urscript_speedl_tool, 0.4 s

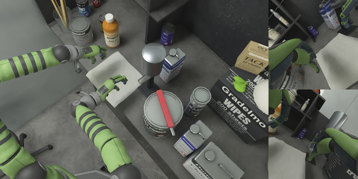R -67 1073 471, 50 77 39, 58 -64 51, 36, tips 15 16 146, 23 66 144, 6 67 144. L -185 1072 617, 9 97 22, -85 19 -50, 36, tips 15 -15 147, 23 -67 143, 6 -67 144. Camera 1182, 0 92 39, 100 0 0

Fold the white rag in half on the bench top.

speedl(in_tool([0.000, -0.062, -0.008, -0.34, 0.07, -0.02]), a=5) # right
rq_move(159) # right
set_thumb([0.000, -0.005, 0.000]) # right
set_index([0.000, 0.005, 0.000]) # right
set_middle([0.000, 0.005, 0.000]) # right
speedl(in_tool([0.022, 0.055, 0.023, 0.46, 0.06, -0.02]), a=5) # left
rq_move(160) # left
set_thumb([0.000, 0.005, 0.000]) # left
set_index([0.000, -0.005, 0.001]) # left
set_middle([0.000, -0.005, 0.000]) # left
